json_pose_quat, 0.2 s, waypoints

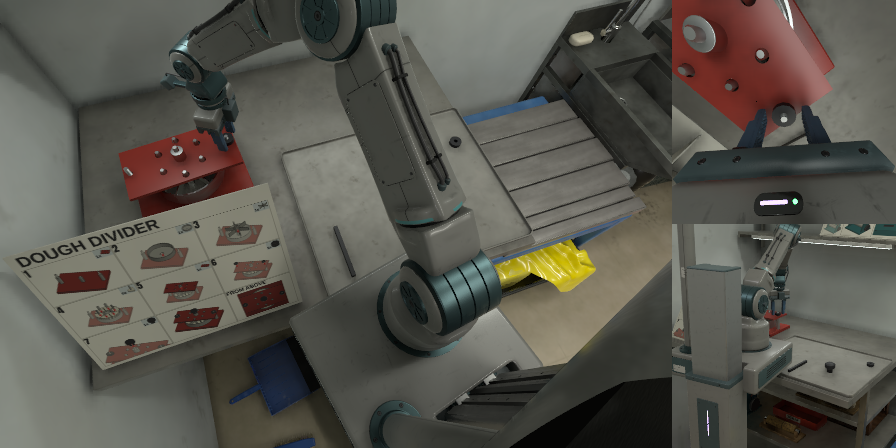R 624 149 111, 0 0 -100, 75 -66 0, 46. Base. Camera 18 224 809, 36 -24 -90, -51 -86 2
{"arm": {"position": [0.624, 0.149, 0.111], "rotation": [0.000, 0.912, 0.411, 0.000], "gripper": 0.046}, "base": [0.000, 0.000, 0.000]}

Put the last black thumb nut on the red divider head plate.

{"arm": {"position": [0.624, 0.146, 0.134]}}
